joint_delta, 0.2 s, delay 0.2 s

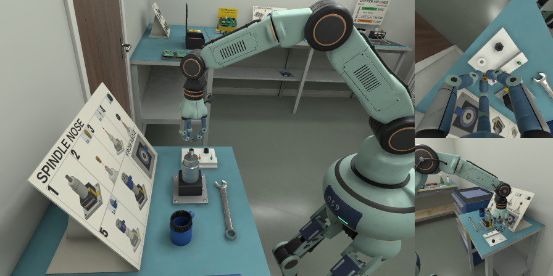R joints 33 35 77 6 60 -125, 485 -313 79, 1 0 -100, 1 100 0, 7, tips 0 -10 146, 11 6 147, -11 6 146. Torso joints 254. Camera 735 379 553, -34 -77 -54, -93 37 7

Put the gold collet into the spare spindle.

R472442451491605540493t500503499i495497498m504498498
